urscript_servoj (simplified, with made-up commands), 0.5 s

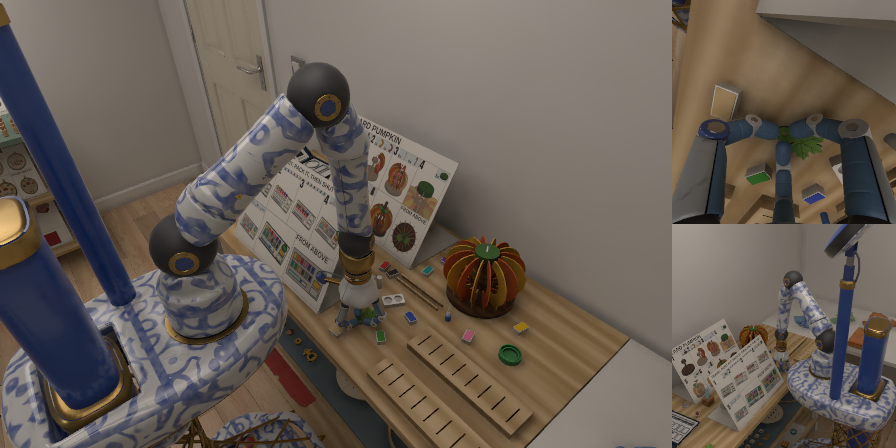R joints 21 43 6 133 -47 6 29, 364 -85 -1, 0 0 -100, 100 0 0, 15, tips 0 -15 132, 14 7 132, -14 7 132. Torso joints 589. Base. Camera -58 -645 821, 45 66 -60, 80 -60 -6
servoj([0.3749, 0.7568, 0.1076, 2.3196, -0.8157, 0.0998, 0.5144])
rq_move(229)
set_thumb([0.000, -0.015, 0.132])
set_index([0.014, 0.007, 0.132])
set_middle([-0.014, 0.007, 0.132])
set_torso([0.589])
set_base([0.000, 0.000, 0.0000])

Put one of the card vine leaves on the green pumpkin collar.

servoj([0.4086, 0.7298, 0.1430, 2.3286, -0.8073, 0.1300, 0.4994])
rq_move(255)
set_thumb([0.000, -0.013, 0.131])
set_index([0.009, 0.005, 0.130])
set_middle([-0.009, 0.005, 0.129])
